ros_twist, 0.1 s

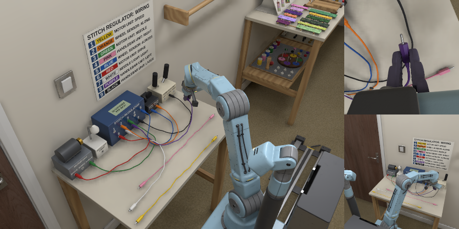R 537 -264 943, 28 -13 -95, -42 -91 0, 11. Base. Camera -134 749 1939, 44 -59 -67, -80 -59 -1

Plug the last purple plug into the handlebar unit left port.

twist: {linear: {x: 0.066, y: 0.003, z: -0.034}, angular: {x: -0.01, y: 0.03, z: 0.70}}
gripper: {position: 0.000}
cmd_vel: {linear: {x: 0.000, y: 0.000}, angular: {z: 0.00}}
